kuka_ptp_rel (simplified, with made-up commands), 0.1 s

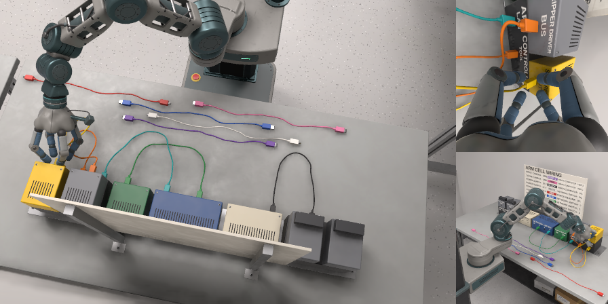R joints 8 56 38 92 -42 19 7, 632 -386 125, 70 -2 -71, 48 -72 50, 36, tips 0 -29 157, 26 0 156, 0 25 156, -31 0 157. Torso joints 581. Base. Camera 927 152 1248, -33 -5 -94, -17 98 1

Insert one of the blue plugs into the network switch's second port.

PTP_REL {A1 -1.26, A2 1.86, A3 -2.43, A4 2.68, A5 1.07, A6 -0.94, A7 0.69}
GRIP(41.2)
SET_middle({middle_x 0.0, middle_y -1.6, middle_z -0.8})
SET_ring({ring_x -0.1, ring_y 0.0, ring_z -1.0})
